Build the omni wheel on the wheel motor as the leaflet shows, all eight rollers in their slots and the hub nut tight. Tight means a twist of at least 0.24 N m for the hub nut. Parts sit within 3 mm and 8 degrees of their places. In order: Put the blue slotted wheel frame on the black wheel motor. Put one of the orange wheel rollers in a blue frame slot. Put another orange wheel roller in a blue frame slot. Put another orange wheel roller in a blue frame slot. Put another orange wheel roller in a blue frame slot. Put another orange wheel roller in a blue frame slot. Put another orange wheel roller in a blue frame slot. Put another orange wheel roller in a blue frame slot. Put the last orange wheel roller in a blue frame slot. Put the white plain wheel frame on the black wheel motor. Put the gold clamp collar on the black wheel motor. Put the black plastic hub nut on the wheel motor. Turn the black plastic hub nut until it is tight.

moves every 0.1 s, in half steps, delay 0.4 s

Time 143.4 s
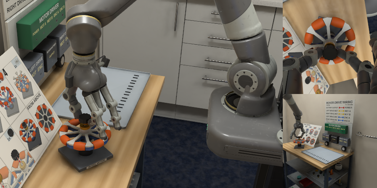C530 R468673515500600500580500440029t500473675i530595676m500525678r470595676e547554547

R500502500500574500500
R500502500500594500500
R500502500500602500500
R500502500500602500500
R500502500500602500500
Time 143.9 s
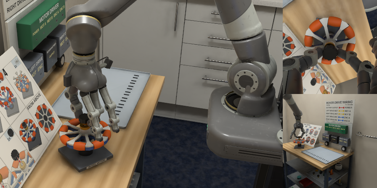C530 R468673515500600500567500426029t500473675i530595676m500525678r470595676e547554546

R500502500500602500500
R500502500500602500500
R500502500500604500500
R500502500500602500500
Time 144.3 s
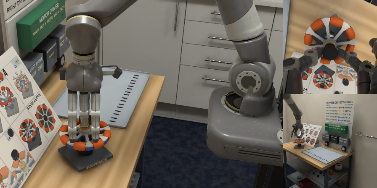C530 R468673515500600500499500400029t500473675i530595676m500525678r470595676e548553542

R500502500500598500500
R500502500500598500500
R500502500500598500500
R500502500500598500500
